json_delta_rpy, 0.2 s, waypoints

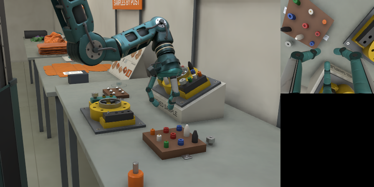R 396 151 102, -1 0 -100, -41 91 0, 42, tips 0 -30 152, 26 15 152, -26 15 153. Base. Camera 294 -811 400, 2 96 -27, 100 -2 0

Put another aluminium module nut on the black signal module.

{"arm": {"position": {"x": 80.6, "y": -64.9, "z": -6.3}, "rotation": {"roll": -0.3, "pitch": -0.2, "yaw": -21.3}, "thumb": {"thumb_x": 0.0, "thumb_y": 0.6, "thumb_z": 0.0}, "index": {"index_x": 0.6, "index_y": 0.6, "index_z": -0.9}, "middle": {"middle_x": -0.6, "middle_y": 0.5, "middle_z": -0.5}}, "base": {"forward": 0.1, "left": 0.0, "turn_left": 0.0}}
